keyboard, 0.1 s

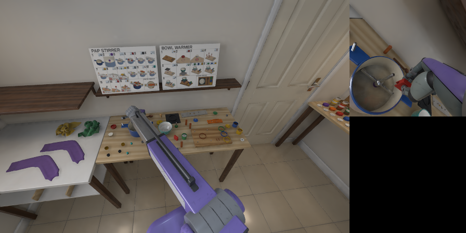R -271 765 770, 15 99 7, -12 -6 99, 9, tips 15 35 121, 24 59 122, 7 60 122, -8 28 64, -17 31 56. Base. Camera 892, 0 69 73, 100 0 0

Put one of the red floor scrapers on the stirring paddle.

> f4 x9
